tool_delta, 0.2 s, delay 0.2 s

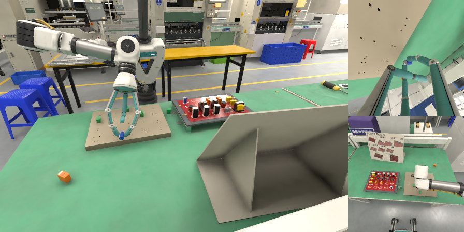R -176 362 475, -5 80 -60, 22 -57 -79, 39, tips 0 53 154, 12 2 199, -12 2 200. Base. Camera 398, 0 53 85, 100 0 0

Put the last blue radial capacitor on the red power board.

R439460472524516428485t500500501i484497495m516497495 B500500500
